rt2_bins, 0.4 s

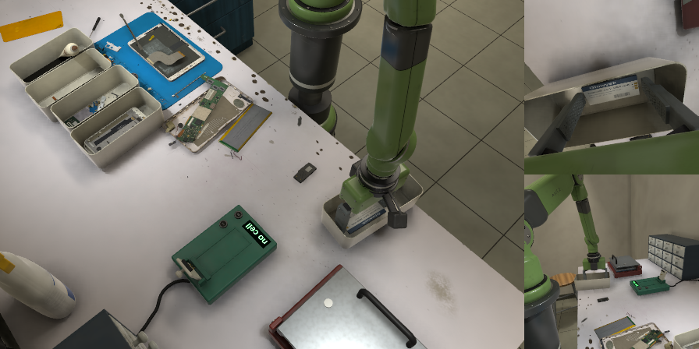R 204 337 763, 0 0 -100, 99 -15 0, 97. Camera 590 506 1533, -33 -40 -85, -75 66 -2

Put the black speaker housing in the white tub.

0 127 128 143 128 128 128 16
